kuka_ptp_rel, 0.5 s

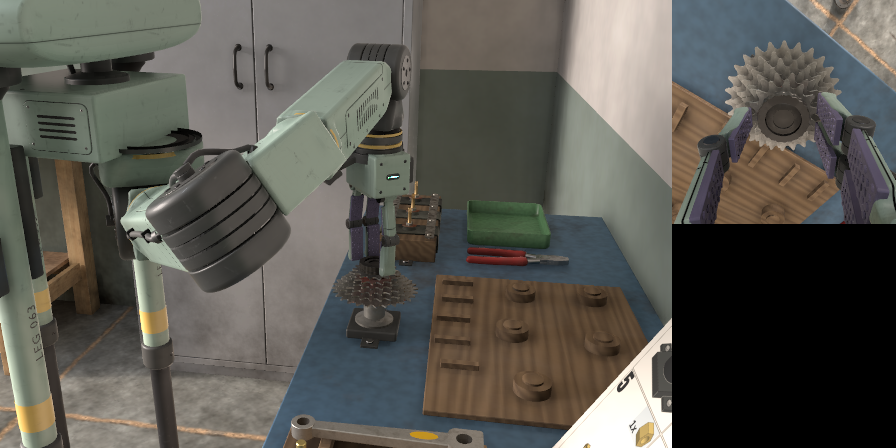R joints 52 104 -60 134 -59 101 -136, 502 96 106, 0 0 -100, -69 72 0, 54. Torso joints 572. Base. Camera 733 -738 459, -31 89 -34, 95 32 0

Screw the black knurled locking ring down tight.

PTP_REL {A1 -2.28, A2 -4.02, A3 1.32, A4 0.09, A5 -1.46, A6 3.82, A7 -23.91}
